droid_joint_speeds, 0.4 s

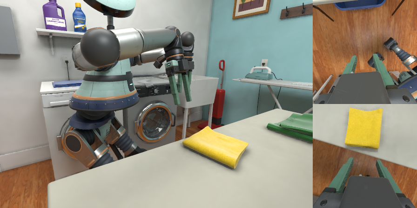R joints 95 54 -80 118 -99 103 -85, 429 -250 941, 25 -17 -95, -55 -84 1, 60. L joints 98 6 -83 83 96 -98 33, 423 -27 939, 1 0 -100, -71 -71 0, 42. Torso joints 254. Camera 449 -823 1079, -19 95 -26, 98 20 2

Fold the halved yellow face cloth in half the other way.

done
